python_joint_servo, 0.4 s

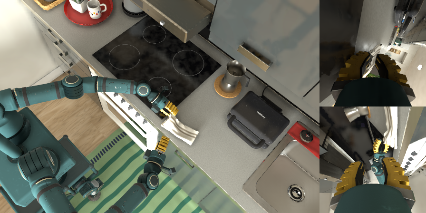R joints -76 -53 -105 113 42 24 154, 507 -450 1030, 88 43 -19, -26 12 -96, 41. L joints -12 106 85 35 113 -37 42, 681 -358 938, 21 -87 -45, 11 -44 89, 14. Torso joints 106. Camera 170 -710 2226, 34 30 -89, 71 -71 3
right.servo_j([-1.329, -0.920, -1.831, 1.969, 0.734, 0.413, 2.693])
right.gripper.move(0.041)
left.servo_j([-0.203, 1.849, 1.491, 0.605, 1.973, -0.640, 0.727])
left.gripper.move(0.014)
torso.move(0.106)

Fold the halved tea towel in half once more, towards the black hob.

right.gripper.move(0.040)
left.servo_j([-0.171, 1.844, 1.484, 0.640, 1.968, -0.642, 0.734])
left.gripper.move(0.012)
